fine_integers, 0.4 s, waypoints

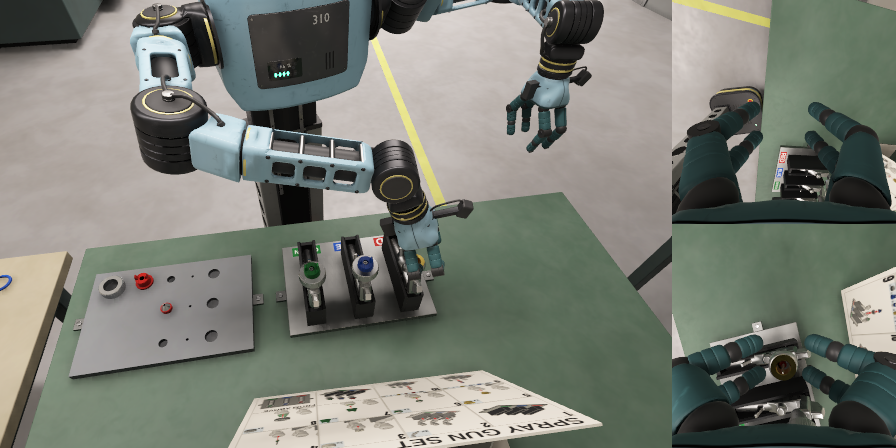R 531 80 145, 18 36 -92, 89 -46 0, 36, tips 19 -26 111, 19 26 111, -19 26 111, -19 -26 111. L 381 401 216, 9 -1 -100, 99 -9 9, 49, tips 19 33 131, 19 -33 131, -19 -33 131, -19 33 131. Base. Camera 830 -237 715, -59 26 -77, 40 92 1
53054,7965,14550,-24582,-15008,-5166,3577,1855,-2593,11069,1857,2604,11059,-1857,2636,11066,-1857,-2649,11080,38071,40072,21552,22691,20692,853,4923,1854,3276,13083,1857,-3267,13090,-1857,-3262,13082,-1857,3271,13119,0,0,0

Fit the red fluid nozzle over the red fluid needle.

50600,859,17471,-25274,-14303,-4902,3614,1854,-2610,11075,1857,2633,11070,-1857,2680,11076,-1857,-2644,11075,38052,40069,21562,22691,20692,854,4939,1854,3337,13088,1857,-3368,13095,-1857,-3344,13084,-1857,3284,13122,-1,0,1
